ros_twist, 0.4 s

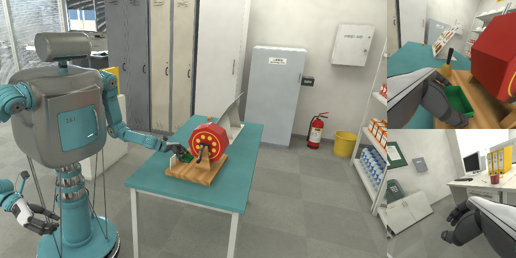R 462 -358 111, 54 66 -52, 77 -64 0, 24, tips 16 28 124, 21 67 125, 4 66 125. L 486 410 40, 81 16 -57, 20 -98 1, 53, tips 15 -1 125, 15 -92 127, 7 -45 62. Base. Camera 1216 -743 756, -48 80 -37, 85 53 4

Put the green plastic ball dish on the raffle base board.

right_twist: {linear: {x: 0.000, y: 0.000, z: 0.000}, angular: {x: 0.00, y: 0.00, z: 0.00}}
right_gripper: {position: 0.024}
right_thumb: {thumb_x: 0.000, thumb_y: 0.000, thumb_z: 0.000}
right_index: {index_x: 0.000, index_y: 0.000, index_z: 0.000}
right_middle: {middle_x: 0.000, middle_y: 0.000, middle_z: 0.000}
left_twist: {linear: {x: 0.000, y: 0.000, z: 0.000}, angular: {x: 0.00, y: 0.00, z: 0.00}}
left_gripper: {position: 0.056}
left_thumb: {thumb_x: 0.000, thumb_y: 0.009, thumb_z: 0.000}
left_index: {index_x: 0.000, index_y: -0.007, index_z: -0.001}
left_middle: {middle_x: 0.000, middle_y: 0.000, middle_z: 0.000}
cmd_vel: {linear: {x: 0.000, y: 0.000}, angular: {z: 0.000}}
